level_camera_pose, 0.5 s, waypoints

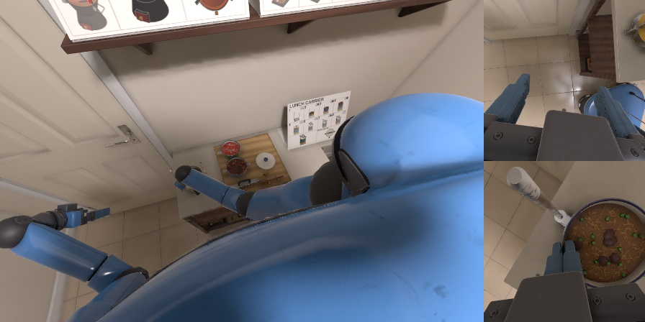R -311 850 346, -30 93 19, 50 -1 86, 5. L -575 657 150, -1 91 43, 100 0 2, 94. Base. Camera 935, 0 87 50, 100 0 0
R422713336470593519550499586005 L356664288499591543600500502094 B500500500

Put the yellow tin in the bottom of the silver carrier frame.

R422719337470593519551499586020
